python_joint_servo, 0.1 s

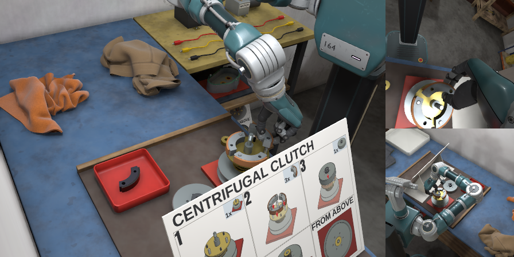R joints 98 24 -97 101 120 -77 -71, 414 41 154, 16 -13 -98, -79 58 -21, 16, tips 15 31 124, 24 61 126, 6 62 125, -10 42 56, -22 41 51. Torso joints 630. Base. Camera 1017 378 743, -54 -52 -66, -73 68 6
arm.servo_j([1.709, 0.423, -1.685, 1.769, 2.094, -1.336, -1.235])
arm.gripper.move(0.016)
arm.move_thumb(0.015, 0.031, 0.124)
arm.move_index(0.024, 0.061, 0.126)
arm.move_middle(0.006, 0.062, 0.125)
arm.move_ring(-0.010, 0.042, 0.056)
arm.move_little(-0.022, 0.041, 0.051)
torso.move(0.630)
base.move(0.000, 0.000, 0.000)

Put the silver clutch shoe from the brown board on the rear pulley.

arm.servo_j([1.703, 0.424, -1.688, 1.773, 2.086, -1.330, -1.237])
arm.gripper.move(0.001)
arm.move_thumb(0.018, 0.050, 0.117)
arm.move_index(0.022, 0.050, 0.122)
arm.move_middle(0.006, 0.053, 0.121)
arm.move_ring(-0.011, 0.041, 0.057)
arm.move_little(-0.021, 0.041, 0.051)
